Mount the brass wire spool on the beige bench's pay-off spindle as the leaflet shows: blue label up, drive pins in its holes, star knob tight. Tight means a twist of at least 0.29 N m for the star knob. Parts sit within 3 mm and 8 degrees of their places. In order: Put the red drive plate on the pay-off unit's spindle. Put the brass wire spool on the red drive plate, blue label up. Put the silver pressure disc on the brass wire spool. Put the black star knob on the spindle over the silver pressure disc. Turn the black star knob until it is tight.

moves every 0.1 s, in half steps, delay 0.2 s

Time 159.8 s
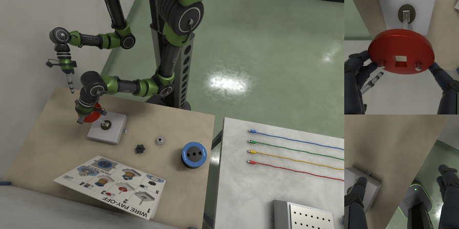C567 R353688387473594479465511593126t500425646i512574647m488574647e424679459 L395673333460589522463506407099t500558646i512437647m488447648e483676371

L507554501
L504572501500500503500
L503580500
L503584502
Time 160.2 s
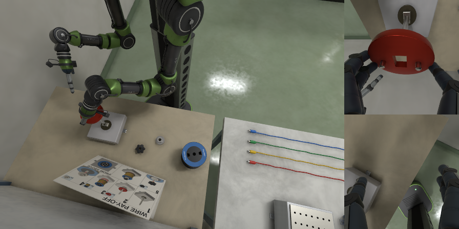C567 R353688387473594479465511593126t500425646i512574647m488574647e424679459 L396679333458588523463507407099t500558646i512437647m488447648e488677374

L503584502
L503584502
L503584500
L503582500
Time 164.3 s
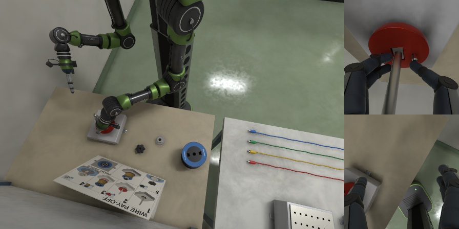C567 R353688387473594479465511593126t500425646i512574647m488574647e424679459 L396716332456587522463505407035t500525644i512472646m488472646e499679381

L503504502t500513503i500487502m500487502
L502506507t500520504i500481503m500481503
L500506510502498501500t500533503i500469502m500468501
Lt500534499i500464500m500468498
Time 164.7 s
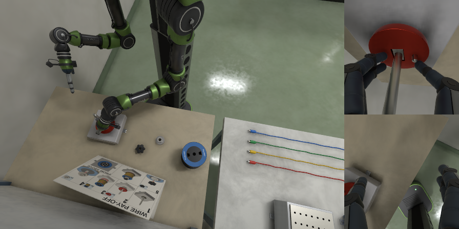C567 R353688387473594479465511593126t500425646i512574647m488574647e424679459 L396716332456587522463505407054t500535646i512466647m488462648e499679381

Lt500522498i500461498m500478497
L499510514t500513497i500456494
Li500477492
Li500496498
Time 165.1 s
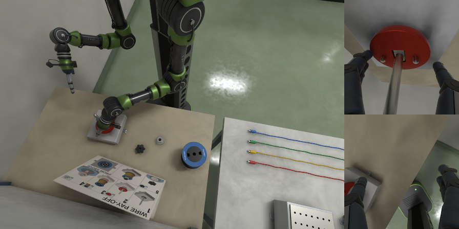C567 R354688387473594479465511593126t500425646i512574647m488574647e424679459 L396717332456587523464506407123t500571647i512432649m488428647e500679381

L503498500500500500500i500504502
hold
L503496500
hold
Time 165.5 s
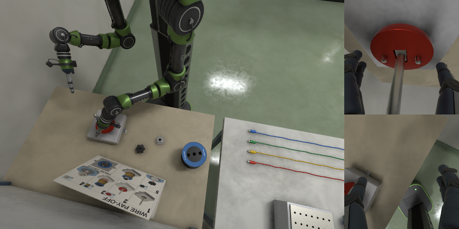C567 R353688387473594479465511593126t500425646i512574647m488574647e424679459 L396717333456587523464506407126t500575646i512423646m488426647e500679381

L506490499i500501500
L512478494
L531460483503498502500
L557442468509494507500
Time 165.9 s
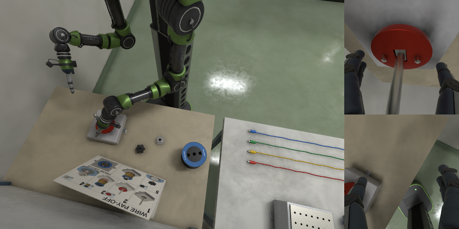C567 R353688387473594479465511593126t500425646i512574647m488574647e424679459 L396716333456587523464506407126t500575646i512426647m488426647e500679381

L580436453519486517500
L592444440534474531500
L593458433548464542500
L586470435558456550500
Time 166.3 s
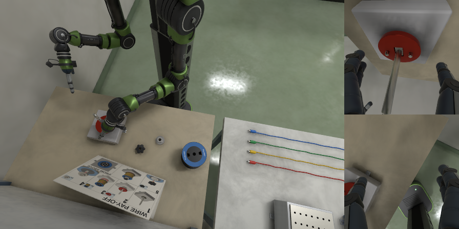C567 R353688387473594479465511593126t500425646i512574647m488574647e424679459 L406706326449582526469511406126t500575646i512426646m488426647e503679383

L578480439562452553500
L572484442563452556500
L572488442561452555500
L576488438560454554500
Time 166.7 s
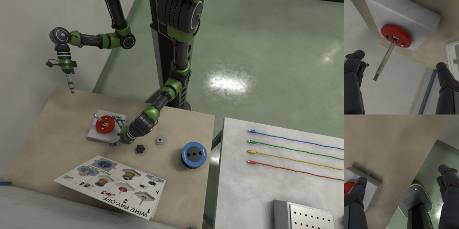C567 R354688387473594479465511593126t500425646i512574647m488574647e424679459 L419701316423555533485534407126t500575646i512426646m488426647e507679388

L579488434553458549500
L576488435542468537500
L564488446528478526500
L546490460516488515500
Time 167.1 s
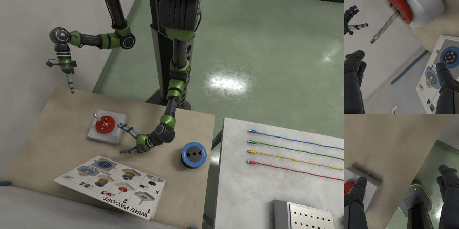C567 R354688387473594479465511593126t500425646i512574647m488574647e424679459 L434698303402511519493565425126t500575646i512426646m488426647e506678391

L527494478507494508500
L513496490
L506498499
hold
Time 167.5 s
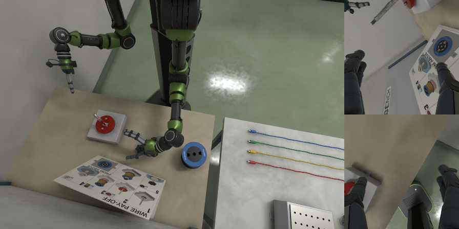C567 R354688387473594479465511593126t500425646i512574647m488574647e424679459 L441696296401500512492572431126t500575646i512426646m488426647e504679388

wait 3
L500500503
hold
L500500503
hold
hold
B497498502
B489492509
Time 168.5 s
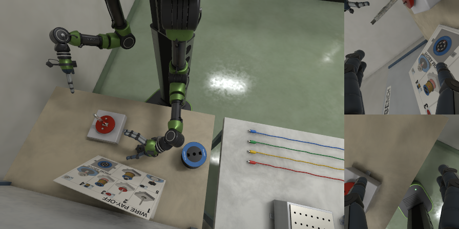C567 R354688387473594479465511593126t500425646i512574647m488574647e424679459 L442696296401500511492572431126t500575646i512426646m488426647e504679388

B478483518
L503494510500500500500 B467475527
B459469533
B456466536
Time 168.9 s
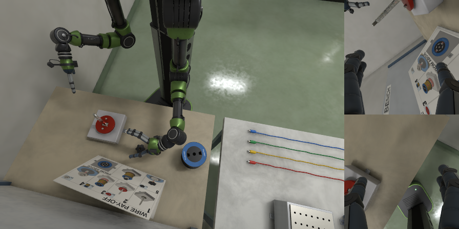C567 R355688387474594479463510592126t500425646i512574647m488574647e424679463 L445697298400500510494572431126t500575646i512426646m488426647e506679395

L499498504 B457467536
B462471532
B471478525
B483486515
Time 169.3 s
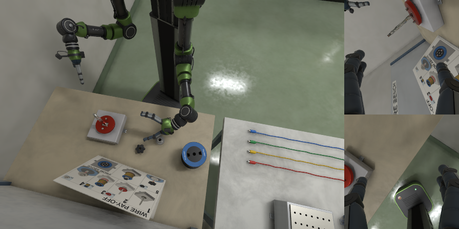C567 R363687401476594475453511587126t500425646i512574647m488574647e423679481 L462696323400500498501572430126t500575646i512426646m488426647e512679421

hold
hold
hold
hold
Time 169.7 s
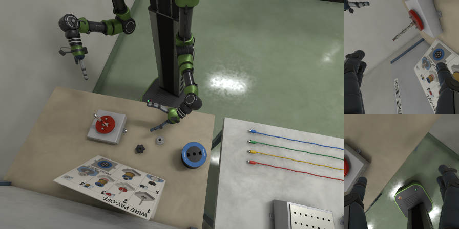C567 R365687406477594474448511585126t500425646i512574647m488574647e421679489 L468696333400500493505572431126t500575646i512426646m488426647e513679433

hold
hold
hold
hold
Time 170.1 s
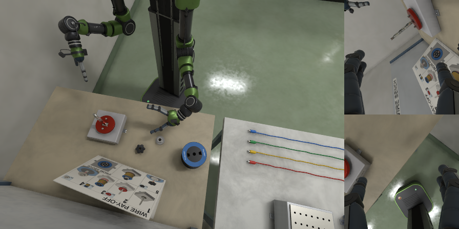C567 R365688404477594474448511585126t500425646i512574647m488574647e421679489 L468697331400500493505572431126t500575646i512426646m488426647e513679433

hold
hold
hold
hold
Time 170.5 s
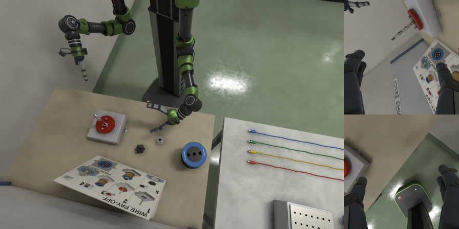C567 R365688405477594474448511585126t500425646i512574647m488574647e421679489 L468696332400500493505572431126t500575646i512426646m488426647e513679433

L508500491505498506500
L514504474511494515500
L527510449525486528500
L538512434539480543500
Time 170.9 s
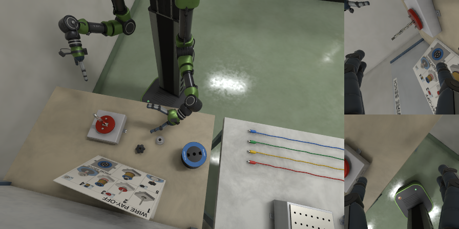C567 R365688405477594474448511585126t500425646i512574647m488574647e421679489 L468696331400500493505572431126t500575646i512426646m488426647e513679433

L541512431549472555500
L536510438556466563500
L531510451559462566500
L529508461556462568500
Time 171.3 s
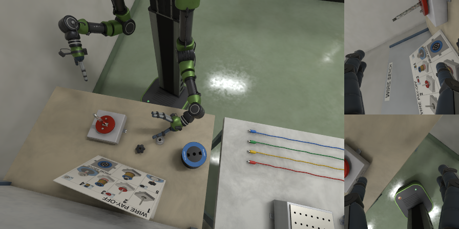C567 R365688405477594474448511585126t500425646i512574647m488574647e421679489 L474698320404479480492585448126t500575646i512426646m488426647e514679424

L527510470554460570500
L528510475553458571500
L531512483551458572500
L532512490548458572500
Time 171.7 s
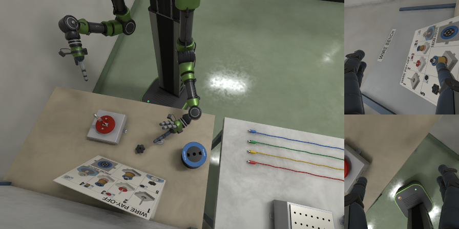C567 R365688405477594474448511585126t500425646i512574647m488574647e421679489 L480699311428455448463589474126t500575646i512426646m488426647e514679425

L536514498547458573500
L537512502545458575500
L538514509544458576500
L540514515541460576500
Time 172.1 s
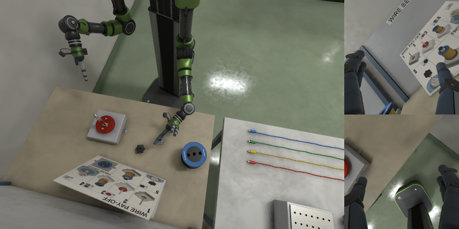C567 R365688405477594474448511585126t500425646i512574647m488574647e421679489 L486701307468452419431571486126t500575646i512426646m488426647e513679433

L543516521540460577500
L550516525538462579500
L561522529535466578500
L571526528533470575500
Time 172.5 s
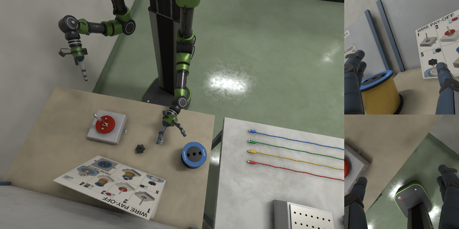C567 R365688405477594474448511585126t500425646i512574647m488574647e421679489 L495704309510470405409536479126t500575646i512426646m488426647e515678443

L574528517526476560500
L569526502518482541500
L553518490510490520500
L534512483
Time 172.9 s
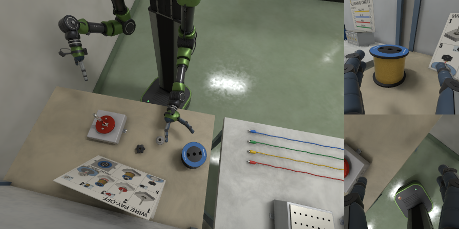C567 R365688405477594474448511585126t500425646i512574647m488574647e421679489 L505709313534498406406502466126t500575646i512426646m488426647e517676451

L518504487
hold
hold
hold
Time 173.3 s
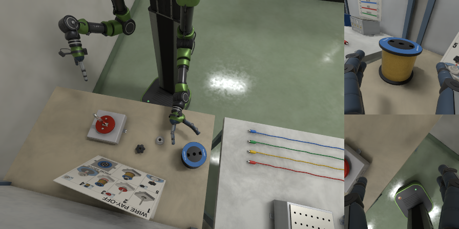C567 R365688405477594474448511585126t500425646i512574647m488574647e421679489 L514712311539509408408492461126t500575646i512426646m488426647e515677449

hold
hold
L503504495
L508508485
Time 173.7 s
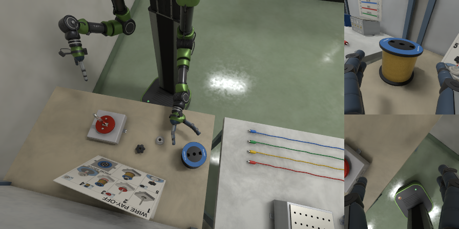C567 R365688405477594474448511585126t500425646i512574647m488574647e421679489 L514712311539509408408492461126t500575646i512426646m488426647e515677449

L516514470499500501500
L522520456
L527522446
L529520439
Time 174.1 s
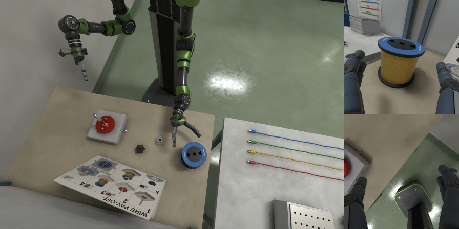C567 R365688405477594474448511585126t500425646i512574647m488574647e421679489 L516714307539509408408492461126t500575646i512426646m488426647e514677446

L531512435
L529506436
L527502443
L521500454
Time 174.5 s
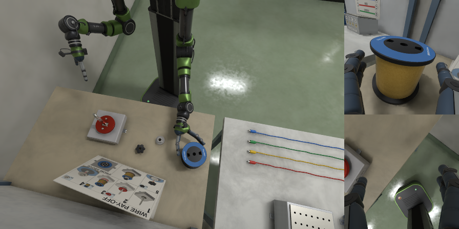C567 R365688405477594474448511585126t500425646i512574647m488574647e421679489 L521718296539508408408492461126t500575646i512426646m488426647e513679434

L515498468
L508498479
L505498490
hold
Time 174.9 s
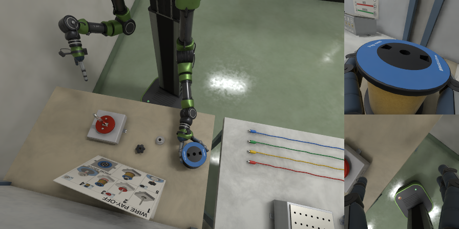C567 R365688405477594474448511585126t500425646i512574647m488574647e421679489 L524718288539509408408492461126t500575646i512426646m488426647e514679425

hold
hold
Lt500492500i500509500m500508500
Lt500488500i500512500m500512500
Lt500489500i500511500m500511500
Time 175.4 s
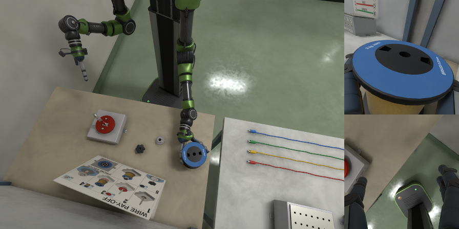C567 R365688405477594474448511585126t500425646i512574647m488574647e421679489 L525718287539509408408492461126t500575646i512427647m488426647e514679423

Lt500497500i500511500m500510500
Li500499500m500499500
Lt500489502i500505501m500507501
Lt500476503i500513502m500515502
Lt500469502i500521502m500522502
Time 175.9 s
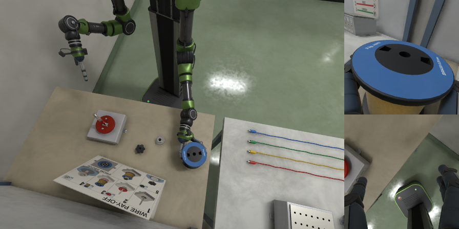C567 R365688405477594474448511585126t500425646i512574647m488574647e421679489 L525718287539509408408492461111t500566645i512440647m488438647e514679423

Li500521502m500523503
Lt500472501i500524501m500525502
Lm500526502
hold
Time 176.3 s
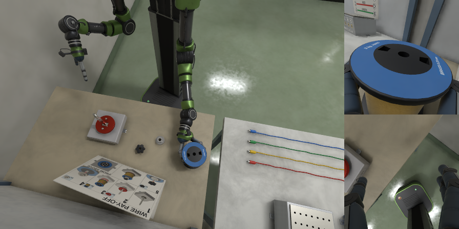C567 R365688405477594474448511585126t500425646i512574647m488574647e421679489 L524718287539509408409492460105t500560646i512440647m488438647e514679423

hold
L501482504
L495460507
L479424513497506500500
L458386522494514500500t500472500i500523501m500524501
L429360531494522500500
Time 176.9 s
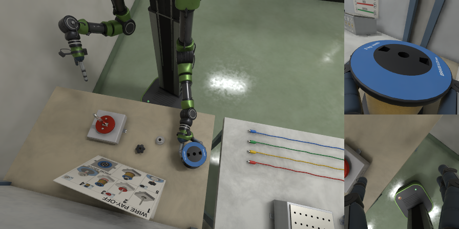C567 R365688405477594474448511585126t500425646i512574647m488574647e421679489 L525718287539510409409492460104t500560646i512440647m488438647e514679425

L407360540494526500500
L398374542497532500500
L400380538496536501500
L405386531496542501500
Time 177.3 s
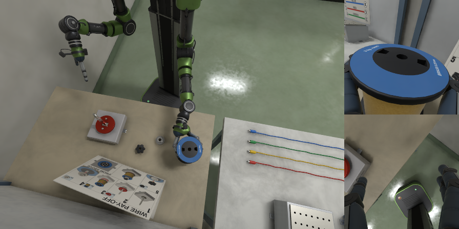C567 R365687404477594474448511585126t500425646i512574647m488574647e421679489 L514700291529509405405492470104t500558646i512438646m488436646e514679435

L411392529496546501500
L412402530497552500500
L413402535496554501500
L412412536496556501500
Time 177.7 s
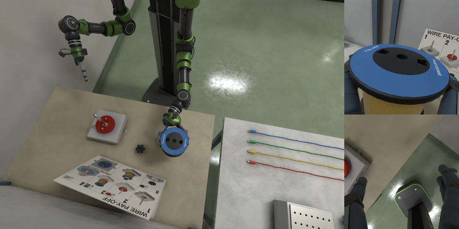C567 R365688404477594474448511585126t500425646i512574647m488574647e421679489 L496684297505508400401491494104t500558646i512439646m488437646e514678441

L413424535496556501500
L416438535496558501500
L417444534496558501500
L419448532497558503500
